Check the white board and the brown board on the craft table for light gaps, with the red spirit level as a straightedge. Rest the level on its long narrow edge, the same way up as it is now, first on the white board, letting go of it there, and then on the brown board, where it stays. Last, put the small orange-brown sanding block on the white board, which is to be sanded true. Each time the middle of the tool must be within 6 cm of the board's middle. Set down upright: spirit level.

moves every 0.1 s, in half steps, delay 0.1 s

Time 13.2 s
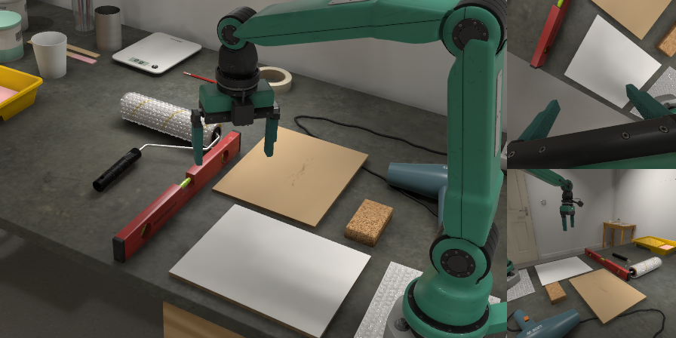C534 R501662495500600500596500530110

hold
R495506512500504500500
R486514527500512500500
R474526552500524500500
R465538574500534500500
R457548588500540500500
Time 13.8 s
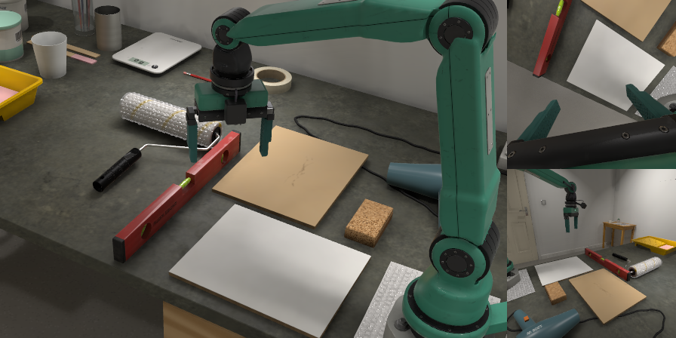C534 R497666503500600500598500518110

R452552597500544500497
R452552600501544501500
R450552601501544501488
R450554601501544501500
R450558601500546500488
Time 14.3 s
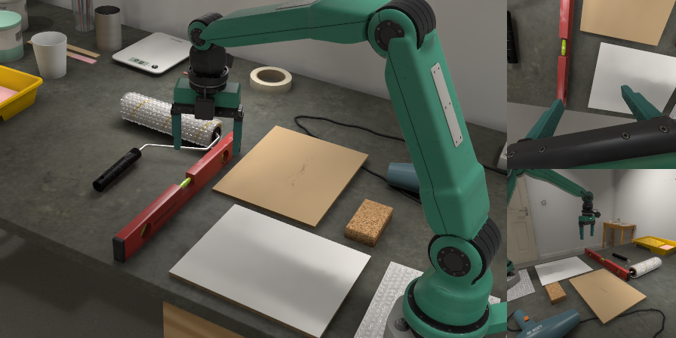C534 R485679527500600500598500481086

R453566595500544500500
R456576590501542501488
R463584572501532501500
R473586554501524501495
R484576532501514501500
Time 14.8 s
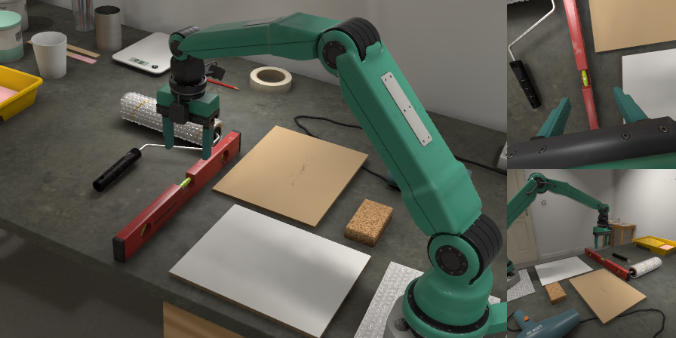C534 R477696543501600500590499456066

R492560517
R496538507
hold
R500506500500500500500
hold
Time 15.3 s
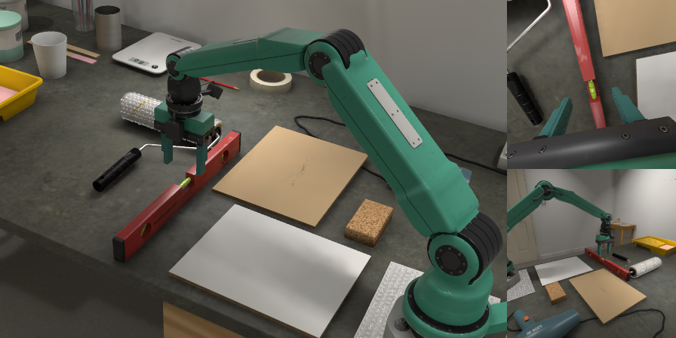C534 R477703545500600500589500454066

hold
R500514497
R498528496
R500548494
R500560494
R500564497
